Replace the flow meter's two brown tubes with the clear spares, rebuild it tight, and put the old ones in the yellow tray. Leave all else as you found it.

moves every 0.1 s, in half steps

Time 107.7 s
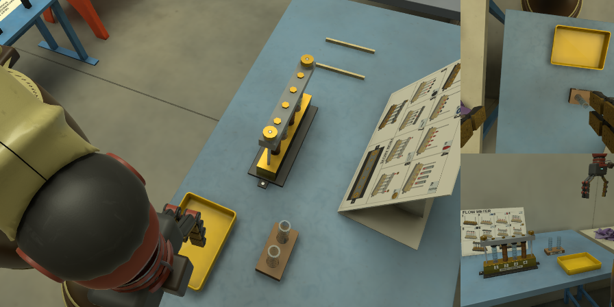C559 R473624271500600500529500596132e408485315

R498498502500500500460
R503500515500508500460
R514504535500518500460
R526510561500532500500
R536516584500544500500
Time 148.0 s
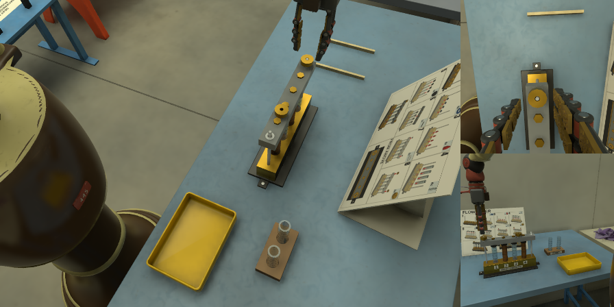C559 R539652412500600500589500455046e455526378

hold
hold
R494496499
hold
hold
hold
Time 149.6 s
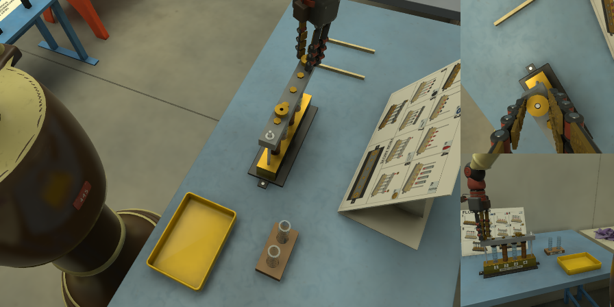C559 R538660412500600500557500418030e457531379

hold
hold
R498496500500456500500
R498496500500412500492
R498496500500390500500
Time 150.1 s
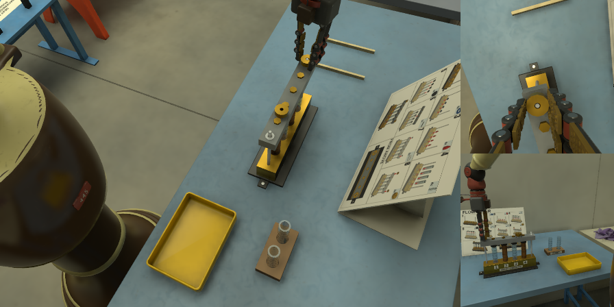C559 R538660412500600499584500445029e457531379

R498496502502390500500
R496496501502390500500
R496496501500390500500
R496496501500388500504
R496496501500388500500
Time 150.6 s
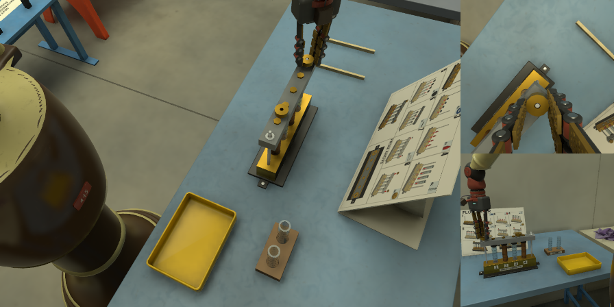C559 R539660412500600499596500529029e457531379

R496496501502390500500
R496496501502390500500
R494496501500390500500
R494496501500388500500
R494496501500388500500
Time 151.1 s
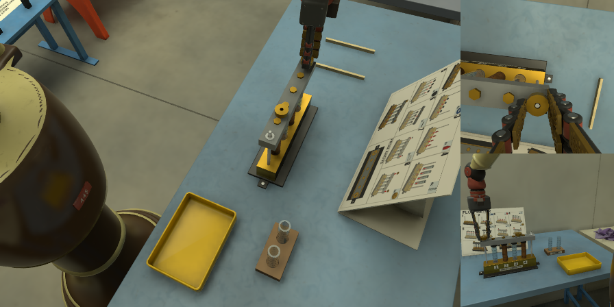C559 R539660412500600500520500598029e457530379

R494496501500390500500
R494496501500390502500
R494496501500390502500
R494496501500388500500
R492496499500388500500
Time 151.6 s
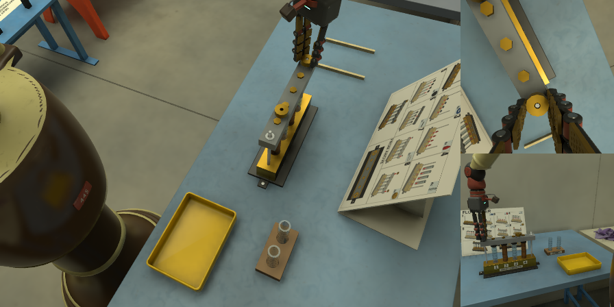C559 R539660412500600500430500571029e457530379

R494496499498390500500
R494496499498390500500
R494496499498390500500
R494496499500388500500
R494496497500388500500
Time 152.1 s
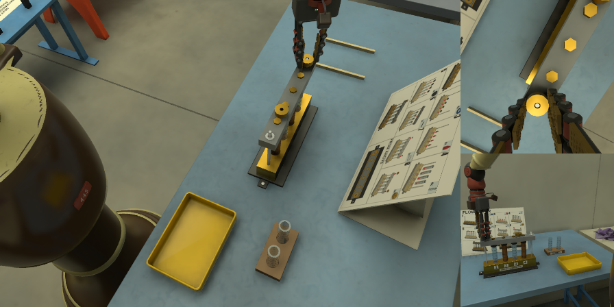C559 R539660412500600500402500482029e457530379

R494496497500390500500
R494496497500392500500
R496496497498390500500
R496496497498390500500
R496496497500390500500
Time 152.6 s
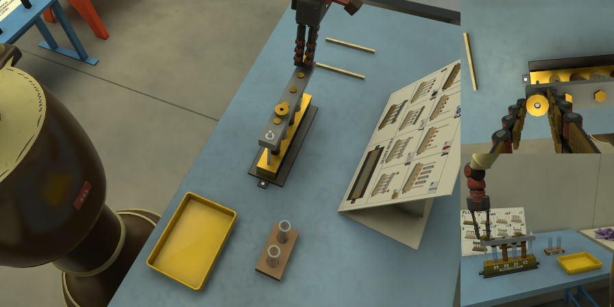C559 R538660412500600500460500408029e457530379

R496496497500392500500
R498496500500398500515
R498496500500434498513
R498496500500474498500
hold
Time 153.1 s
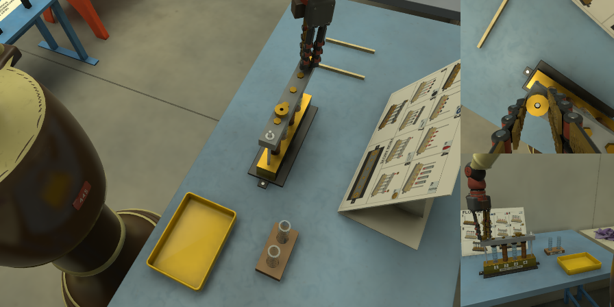C559 R538660412500600500518500402032e457530379

R498496500500500500500
hold
R496494497500508500500
R496494497500546500500
R496496497500588500500
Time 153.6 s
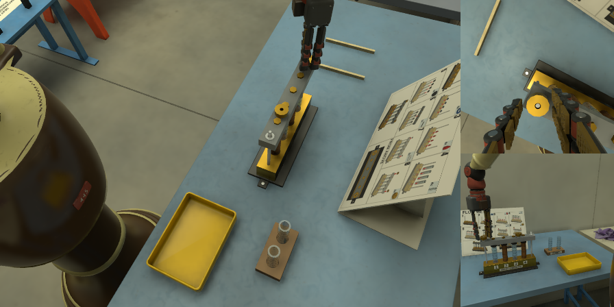C559 R538659412500600500497500400042e457530379

R496496499500612500500
R496496499500618500500
R496496499500618500500
R496496497500616500500
R496496497500616498500
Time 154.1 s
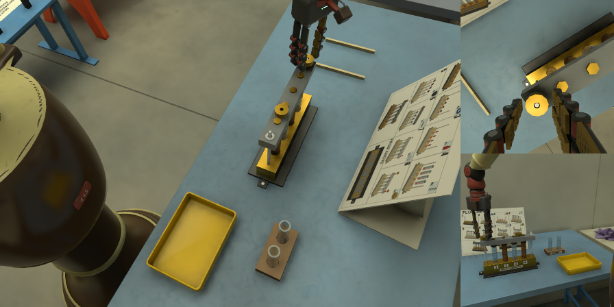C559 R538660412500600500412499452042e457530379

R498496498500616498500
R496496499502616500500
R498496500502616500500
R496496497500618500500
R496496497500616500500
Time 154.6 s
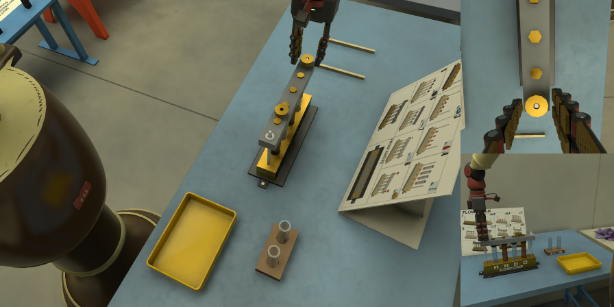C559 R538660412500600500415500552042e457530379

R496494497500616500500
R496494497502616500500
R496496499502618500500
R496496499500618500500
R498496500500616500500
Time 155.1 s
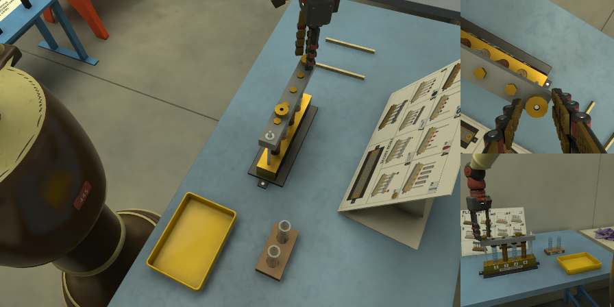C559 R538659412500600500502500600042e457530379

R498496500500616500500
R496496497502616500500
R496496497502616500500
R496496497500616500500
R496496497500616500500
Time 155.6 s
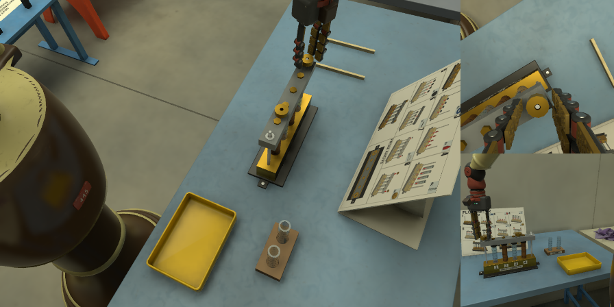C559 R538660412500600500587500549042e457530379

R496496499500616500500
R496496499500618500500
R496496499500618500500
R498494498500616498481
R496494497502616498500
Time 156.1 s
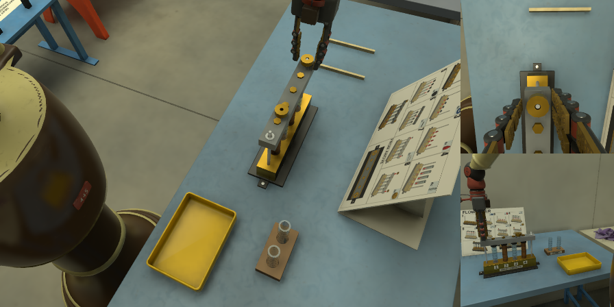C559 R538660412500600500586500449042e457530379

R496496499502608500500
R496496499500570500500
R498496500500528500500
hold
hold
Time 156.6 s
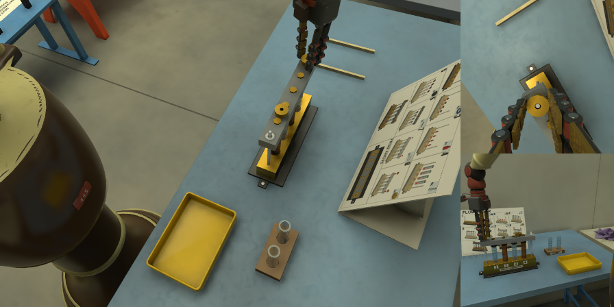C559 R538659412500600500558500418030e457530379

hold
R496496499500500500492
hold
hold
R496496499500454500500
R496496499500406500500
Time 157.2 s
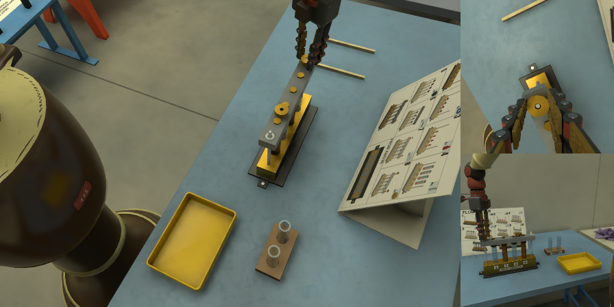C559 R538659412500600500566500425029e457530379

R496496499500384498500
R496496499500384498500
R496496499500384498500
R496496499500382500500
R496496499500382500500
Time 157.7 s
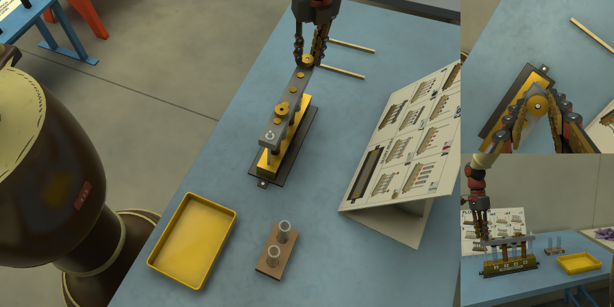C559 R538659412500600500598500519029e457530379

R496496499500382498500
R496496499500382498500
R496496501500382500500
R496496501500384500500
R496496501500384500500
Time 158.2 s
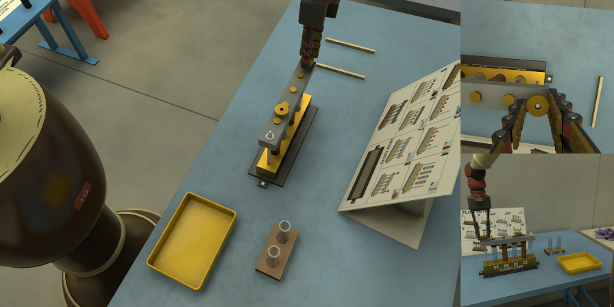C559 R538659412500600500524500597029e457530379

R496496501500382500500
R496496501500382500500
R496496501500382500500
R496496501500384500500
R494496501500384500500
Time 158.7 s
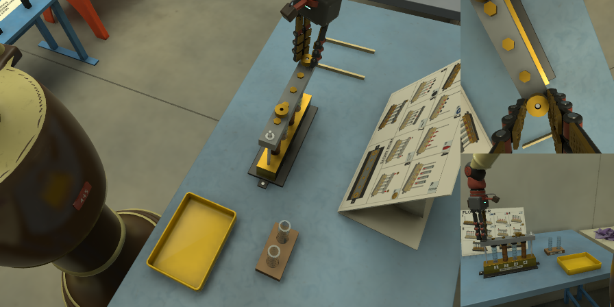C559 R539659412500600500428500570029e457530379

R494496501500382500500
R494496501498382498500
R494496501498382498500
R494496501500384500500
R494496501500384500500
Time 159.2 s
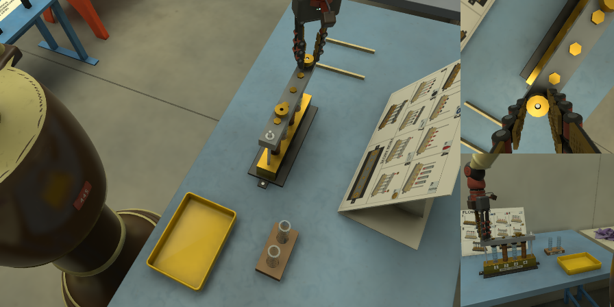C559 R539659412500600500401500483029e457530379

R494496499500382500500
R494496499500382500500
R494496499500382500500
R494496499500382500500
R494496499500384500500
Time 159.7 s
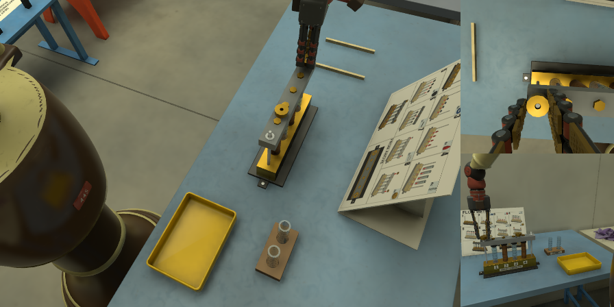C559 R539659412500600500475500403029e457530379

R494496499500392500515
R494496499500428500513
hold
hold
hold
